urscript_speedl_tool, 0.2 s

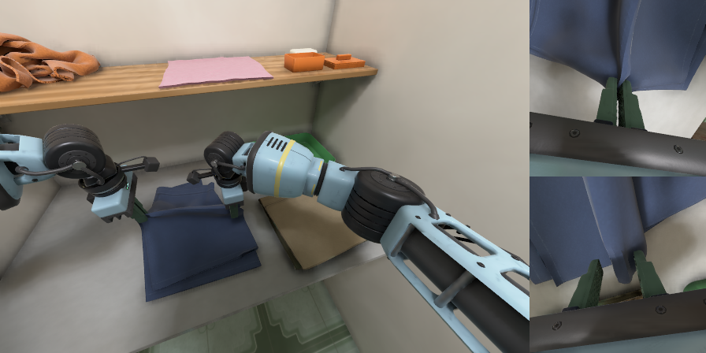R -96 445 356, -5 100 6, -33 -7 94, 40. L -304 384 282, 3 99 11, 33 9 -94, 5. Base. Head -3 42. Camera 1324, 0 67 74, 100 0 0

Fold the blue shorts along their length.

speedl(in_tool([-0.016, 0.004, -0.009, 0.03, 0.12, 0.01]), a=5) # right
rq_move(163) # right
speedl(in_tool([0.000, 0.000, 0.000, 0.00, 0.00, 0.00]), a=5) # left
rq_move(255) # left
set_base([0.000, 0.000, 0.00])
set_head([0.00, 0.00])
